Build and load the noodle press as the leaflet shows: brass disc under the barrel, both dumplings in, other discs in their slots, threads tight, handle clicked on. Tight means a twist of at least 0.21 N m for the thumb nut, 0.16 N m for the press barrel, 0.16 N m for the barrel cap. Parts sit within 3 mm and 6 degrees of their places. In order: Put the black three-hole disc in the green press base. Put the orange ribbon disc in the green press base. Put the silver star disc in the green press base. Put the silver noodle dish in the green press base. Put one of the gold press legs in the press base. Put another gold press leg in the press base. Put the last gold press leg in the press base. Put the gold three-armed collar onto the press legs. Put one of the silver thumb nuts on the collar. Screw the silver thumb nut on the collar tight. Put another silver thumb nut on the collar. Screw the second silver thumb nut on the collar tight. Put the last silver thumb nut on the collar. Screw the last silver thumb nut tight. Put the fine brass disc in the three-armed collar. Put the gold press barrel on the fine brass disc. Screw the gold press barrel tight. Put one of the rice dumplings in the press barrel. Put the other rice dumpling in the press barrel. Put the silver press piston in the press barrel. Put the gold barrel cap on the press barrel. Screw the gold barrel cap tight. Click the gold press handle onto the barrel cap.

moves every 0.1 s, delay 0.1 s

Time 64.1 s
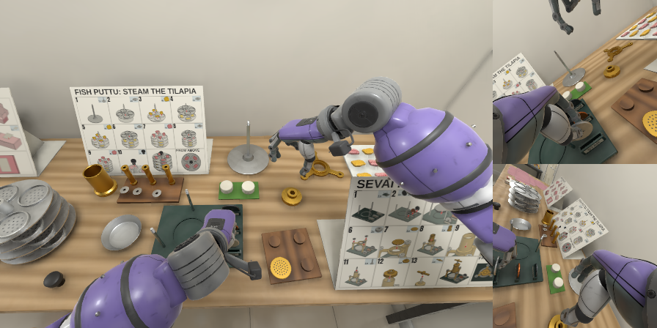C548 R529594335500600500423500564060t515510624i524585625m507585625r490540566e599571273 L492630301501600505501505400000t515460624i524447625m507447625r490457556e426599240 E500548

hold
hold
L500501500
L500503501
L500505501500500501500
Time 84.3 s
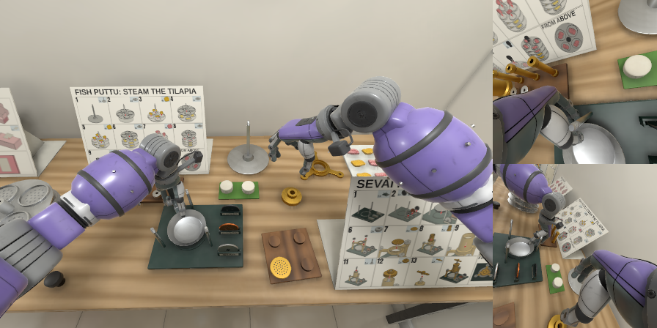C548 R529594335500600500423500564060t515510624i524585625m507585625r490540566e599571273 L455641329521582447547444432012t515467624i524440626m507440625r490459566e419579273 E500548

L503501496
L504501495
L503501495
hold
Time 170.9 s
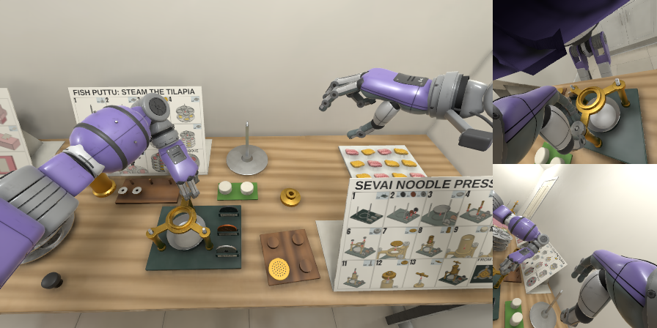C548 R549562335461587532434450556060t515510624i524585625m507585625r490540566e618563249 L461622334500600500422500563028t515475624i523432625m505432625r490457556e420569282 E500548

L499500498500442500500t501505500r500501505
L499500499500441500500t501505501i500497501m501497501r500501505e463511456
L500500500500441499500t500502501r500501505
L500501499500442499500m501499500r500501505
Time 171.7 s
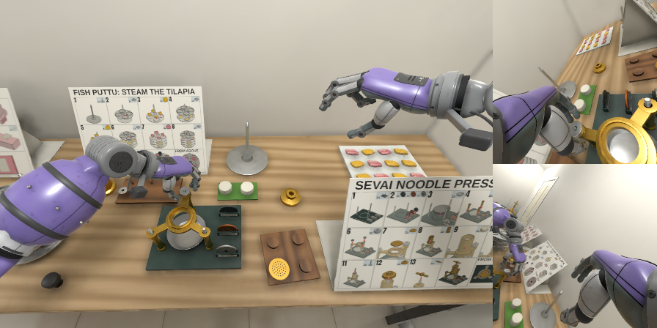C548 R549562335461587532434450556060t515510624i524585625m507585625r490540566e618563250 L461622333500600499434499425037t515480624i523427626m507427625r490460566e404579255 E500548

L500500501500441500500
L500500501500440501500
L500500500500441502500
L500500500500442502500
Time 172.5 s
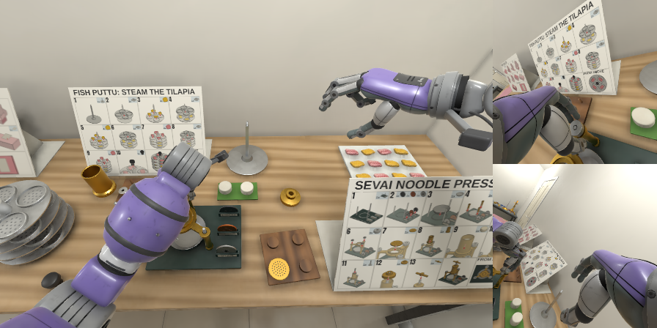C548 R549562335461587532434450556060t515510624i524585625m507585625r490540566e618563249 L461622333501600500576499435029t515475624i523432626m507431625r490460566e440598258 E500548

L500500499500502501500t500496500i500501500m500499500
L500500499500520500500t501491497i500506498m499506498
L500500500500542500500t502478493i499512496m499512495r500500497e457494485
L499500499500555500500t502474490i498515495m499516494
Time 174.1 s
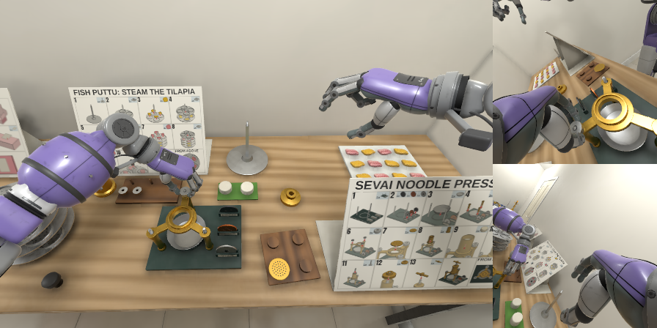C548 R549562335462587532434450556060t515510624i524585625m507585625r490540566e619563250 L461622333500600500403500523020t516471624i523437625m506435625r490458556e414571277 E500548

L503500500499557500500t501472489i498511496
L503500500499542500500t501473490m500512495
L503500499500519501500
Lt499473489
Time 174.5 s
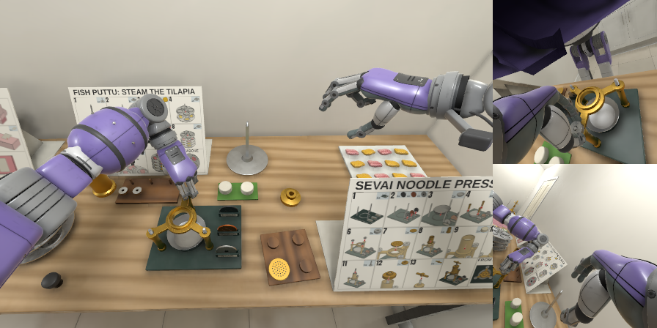C548 R549562335462587532434450556060t515510624i524585625m507585625r490540566e618563249 L461622333501600499436501577019t517471624i523437625m505436625r490456555e425566287 E500548

hold
L500500500500500500500
hold
hold
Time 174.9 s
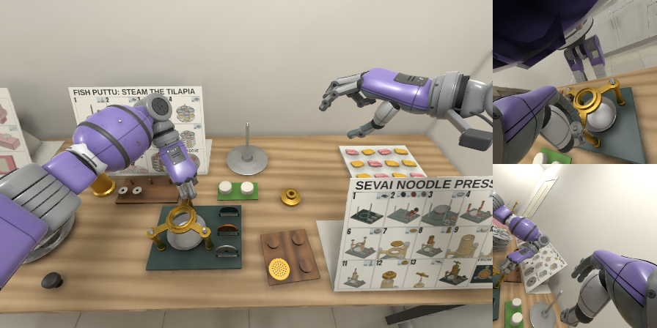C548 R549562335461587532434450556060t515510624i524585625m507585625r490540566e619563249 L461622334501600500439500579019t517471624i523437625m506436625r490456555e426566288 E500548

hold
hold
L500500500500500500500
hold
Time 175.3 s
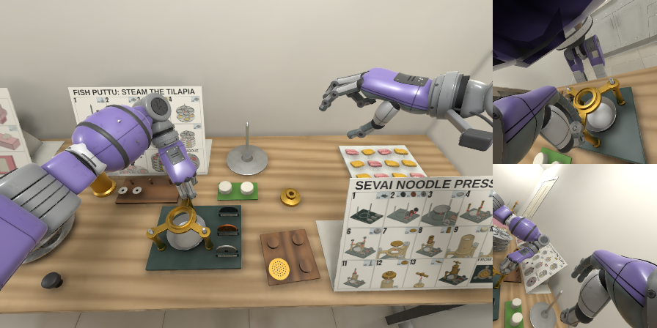C548 R549562335461587532434450556060t515510624i524585625m507585625r490540566e618563249 L461622334501600500439501579019t516470624i523437625m506435625r490456555e426566288 E500548

hold
hold
L502500499500499501500t499483495i499507498m500508497
L504500499t500497500i500501500m500502500
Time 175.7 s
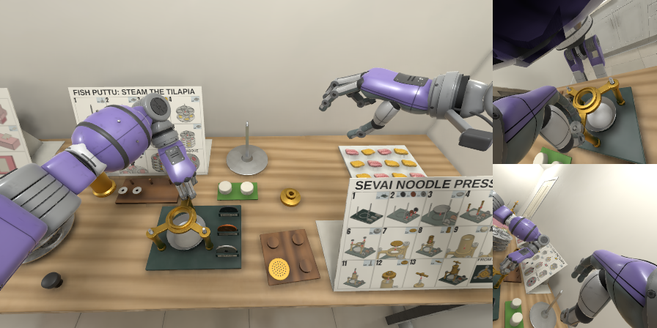C548 R549562335461587532434450556060t515510624i524585625m507585625r490540566e618563249 L460622334501600500439501579019t516470624i523437625m506435625r490456555e426566288 E500548

L504500499500499501500t500501500i500499500m500499500
L503500499500495500500t500500499i500498500m500498500
L502500500500476500500t499500499i500497500m500497500
L501501500500456500500t499500499i500497500m500497500
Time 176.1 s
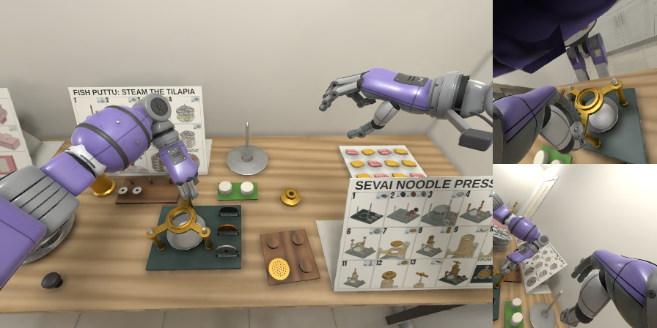C548 R549562335461587532434450556060t515510624i524585625m507585625r490540566e618563249 L461622333500600500434500575025t517475624i523435625m506434625r490456555e425566287 E500548

L500500499500444500500t499504500i500494500m500494500r500501503
L499500499500442500500t500505500i500494500r500501505
L499500499500442499500r500501505e464510457
L499500500500442499500t500501500r500501505
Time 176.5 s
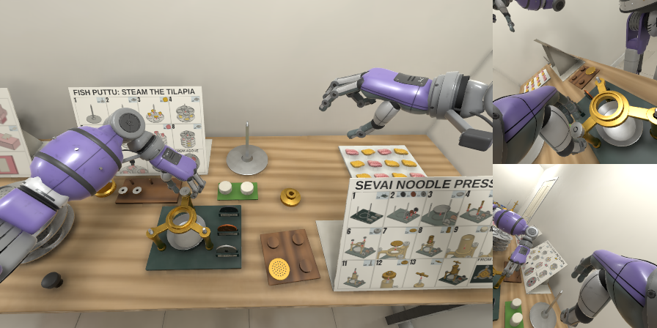C548 R549562335461586532434450556060t515510624i524585625m507585625r490540566e618563250 L461622334499600500400499506036t515479624i523429625m506428625r490457559e413573273 E500548

L499500500500442499500r500501505
L501500500501444499500r500502504e490514465
L501499500501445500500r500501503e506525469
L501500500501443500500
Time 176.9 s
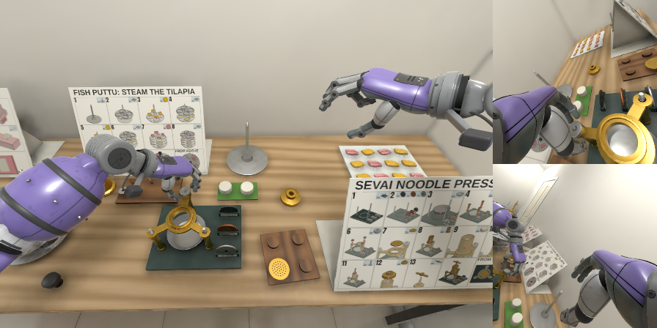C548 R549562335461587532434450556060t515510624i524585625m507585625r490540566e618563250 L461622333500600499434499425037t515480624i523428625m506427625r490460565e404579255 E500548

L500500500501440500500
L500500501501441501500
L500499501500442501500
L500500501500442501500
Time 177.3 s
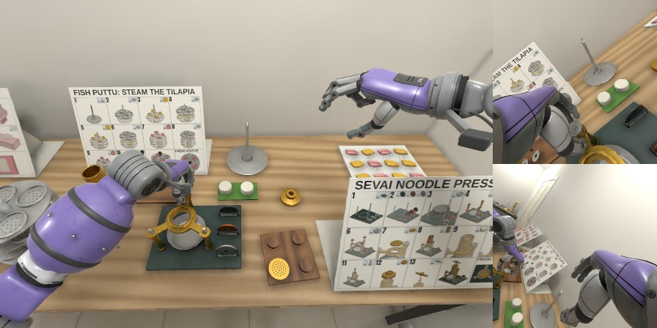C548 R549562335461587532434450556060t515510624i524585625m507585625r490540566e618563250 L461622333501600499511499401037t515480624i523428625m506427625r490459566e419592251 E500548

L500500500500440502500
L500500500500444502500t500499500m501502500
L501499499500463502500t500493500i500506500m501507500
Lt500489500i500510500m500510500
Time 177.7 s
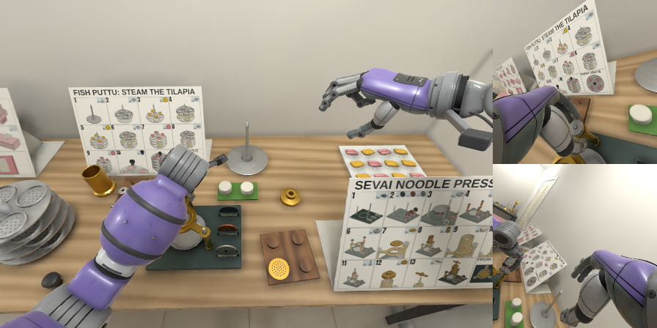C548 R549562335461587532434450556060t515510624i524585625m507585625r490540566e618563250 L461622333502600500573499431036t515479624i523428625m506429625r490459566e437598255 E500548

Lt500494499i500502500m500503499r500500499
L500501500500503500500t501485495i499506498m499507496r500500497
L500501500500522500500t503474490i498512496m499512494
L500500500500543500500t503471488i498515495m499515494r500500497e455493486
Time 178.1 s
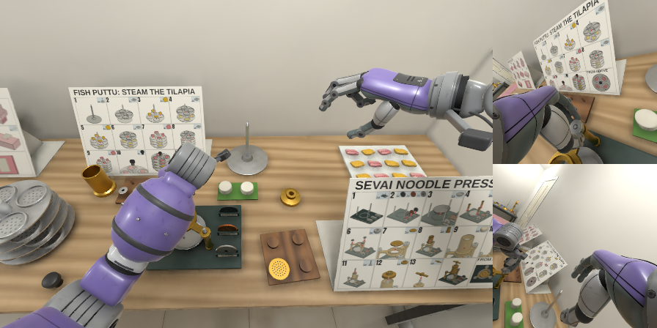C548 R549562335461587532434450556060t515510624i524585625m507585625r490540566e618563250 L461622333501600500569500427020t516469623i523434624m506434624r490459564e438598256 E500548

L500500500500556500500t503470488i498517495m500517494r500500497
L500500500500558500500t503470487r500500497
L501500500500559499500t503469487r500500497
L501500500500558499500t502468486r500499497
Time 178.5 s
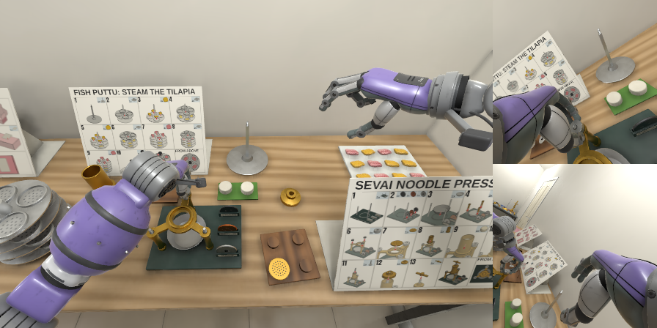C548 R549562335461586532434450556060t515510624i524585625m507585625r490540566e618563250 L461622333499600499494499400019t516469623i523435625m506435625r490459560e416590251 E500548

L501500500500558499500
L501501500500559499500
L501501500499558498500t504468486r500499498
L501501500499557499500
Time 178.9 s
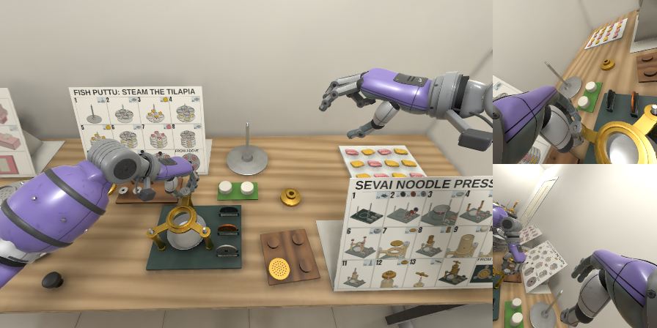C548 R549562335461587532434450556060t515510624i524585625m507585625r490540566e619563250 L461622334499600500428499430019t515470623i523436625m506435625r490458558e405580255 E500548

L501501500500557499500
L502501500500559499500t503469487i498514495m500515494r499499499
L503501499499560499500
L503501499499560500500
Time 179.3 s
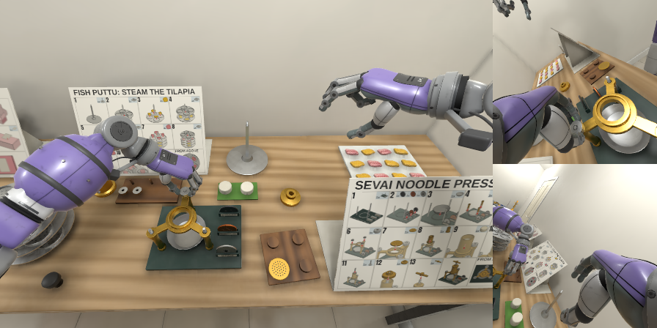C548 R549562335462587532434450556060t515510624i524585625m507585625r490540566e619563250 L461622334500600501401500516019t516470623i524436624m506436625r489457556e412572273 E500548

L503501499499559500500t502470487i498513495m499514494
L503501498499556501500t502470488i498512496m499513495
L503500498499537501500t501471488
L503500498499516501500
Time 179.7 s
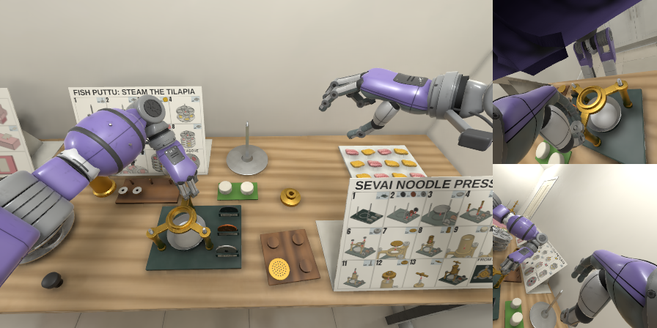C548 R549563335462587532434450556060t515510624i524585625m507585625r490540566e618563249 L461622334501600500436500577019t517470624i524436624m506437625r489457555e426566287 E500548

Lm500512495
hold
L500500500500500500500
Lt500472489m500511495
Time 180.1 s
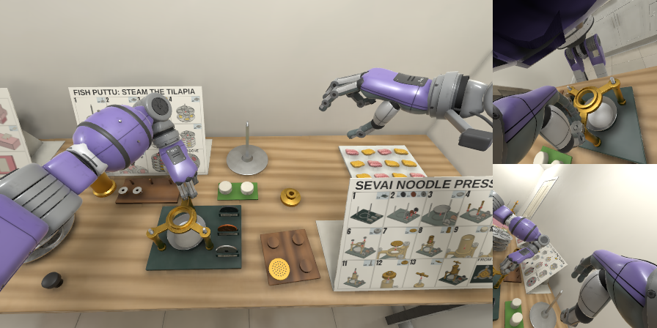C548 R549562335461587532434450556060t515510624i524585625m507585625r490540566e618563249 L461622334501600500438500579019t517470623i524436625m506436625r489457555e426566288 E500548

hold
L501500499
L500500500500500500500
hold
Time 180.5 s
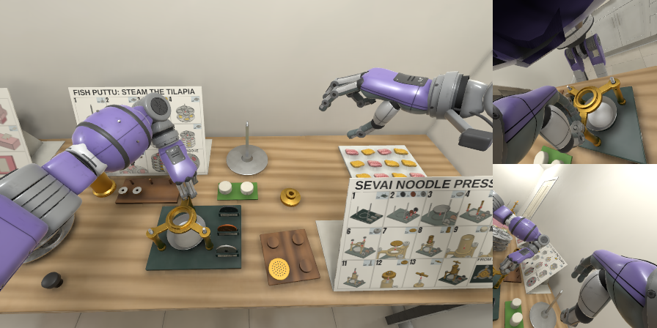C548 R549562335461587532434450556060t515510624i524585625m507585625r490540566e618563249 L461622334501600501438500579019t516470623i524436625m506436625r489457555e426566288 E500548

hold
hold
hold
L502500499499500501500t500486495i499506498m500507497
L503501498t501500500i500501500m500501500
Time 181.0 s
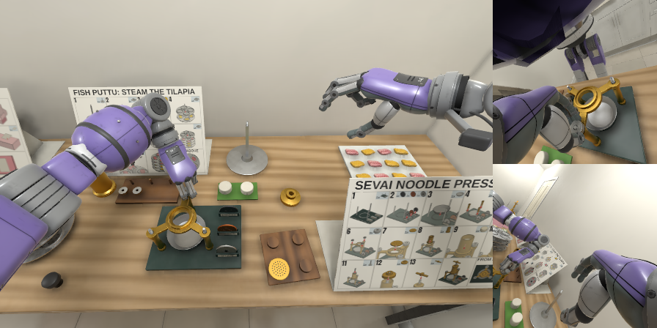C548 R549562335461587532434450556060t515510624i524585625m507585625r490540566e618563250 L461622334501600501438500579019t516470623i524436625m506435625r489457555e426566288 E500548

L503501498t500501500i500499500m500499500
L502500498500496500500i500498500m500498500
L501501499500476500500t499500499i500497500m500497500
L501501499500455500500t499500499i500497500m500496500
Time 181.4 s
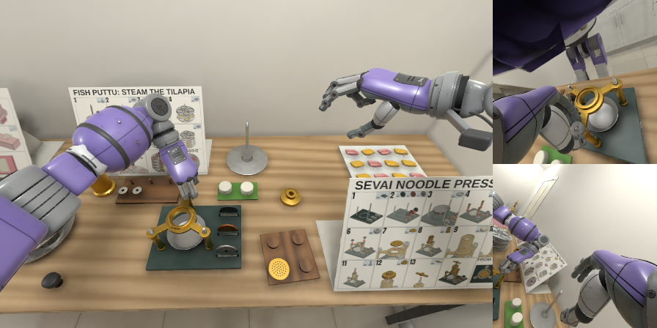C548 R549562335461587532434450556060t515510624i524585625m507585625r490540566e618563249 L461622334500600500428500570026t516475624i524434625m506434625r489457555e424568285 E500548

L500501499499444500500t499505500i500494500m500494500r500502504
L499500499499442500500t500505500m500495500r501503506
L499499500500442500500t500504501i500497501r501503507
L499499500501441499500t500501501i500499501r500501506e468508457
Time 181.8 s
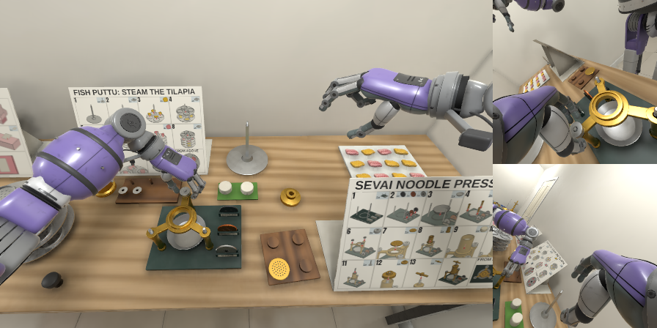C548 R549562335461586532434450556060t515510624i524585625m507585625r490540566e618563250 L461622334499600499400499496037t515480624i524428625m506428625r490460561e410574269 E500548

L500500500501442499500m501499500r500500504
L500500499501444499500
L501499500501444499500r500500501
L501499500501445500500
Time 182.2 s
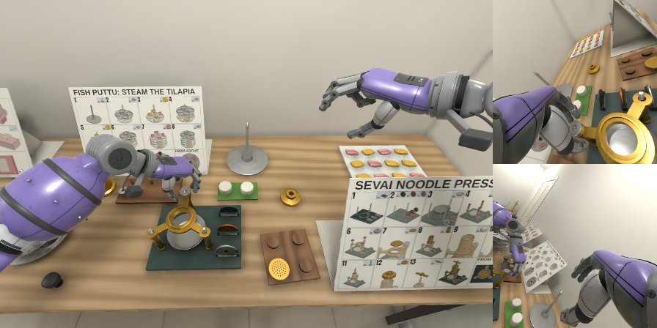C548 R549562335461586532434450556060t515510624i524585625m507585625r490540566e618563250 L461622333500600499435499424037t515480625i524427626m507427625r490460565e403578255 E500548

L501500501501444500500e525531485
L500500501501441500500
L500500501501441501500
L500499500500442501500
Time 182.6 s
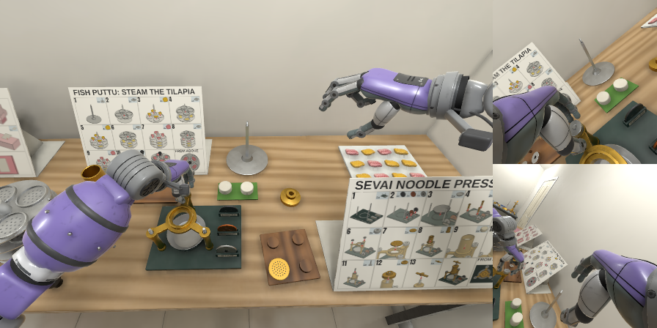C548 R549562335461587532434450556060t515510624i524585625m507585625r490540566e618563250 L461622333501600499500499400037t515480625i524428626m507427625r490460566e412587252 E500548

L500499500500441501500
L500499500500443501500t500497500i499503500m500501501e557513520
L501500500500461502500t500492500i499508500m500507501
Lt500487500i500512500m500512500
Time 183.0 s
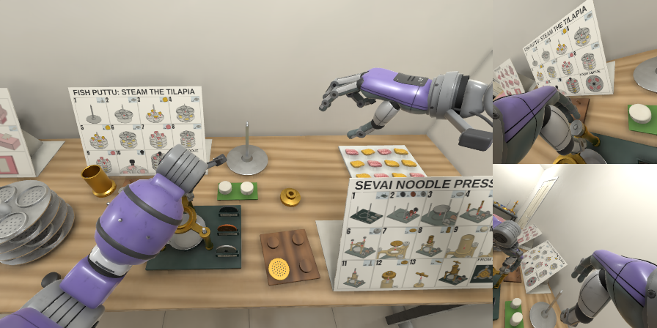C548 R549562335461587532434450556060t515510624i524585625m507585625r490540566e618563250 L461622333502600500572499431034t515478625i524429626m507427626r490460566e434597256 E500548

Li500506500m500512500
L500500499500502500500t500498499i500500499m500501499
L500500499500519500500t501488496i499508497m499506496r500500499
L500501500500542500500t502475490i498515495m499513493r500500497
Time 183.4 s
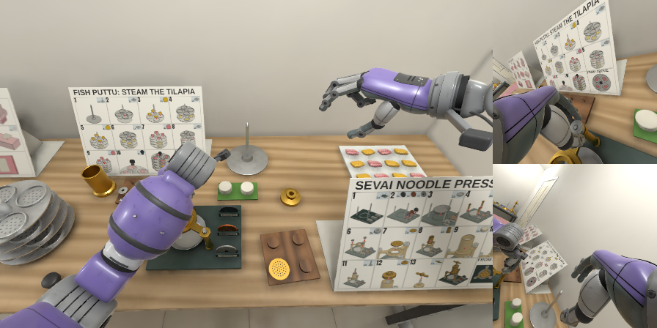C548 R549562335461587532434450556060t515510624i524585625m507585625r490540566e618563249 L461622333501600500574500433023t515471625i524434626m507433626r490460566e438597258 E500548

L500500500500555500500t504465485i497521493m499519492e444485483
L500500499500558500500t504464484m499518492r500500497
L501500499500558499500i496520493r500500497
L501500500500557499500
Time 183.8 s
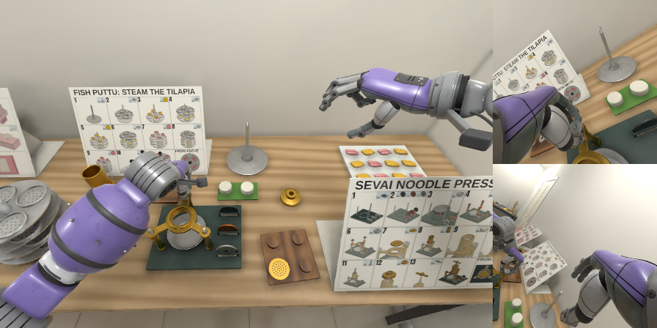C548 R549562335461587532434450556060t515510624i524585625m507585625r490540566e618563250 L461622333499600499496499400018t516469624i525437625m505435625r490460561e414589252 E500548

L500499500500552499500m500518492r500499497
L500499500500544498500
L501500500500539498500r500499497
L501500500500539499500
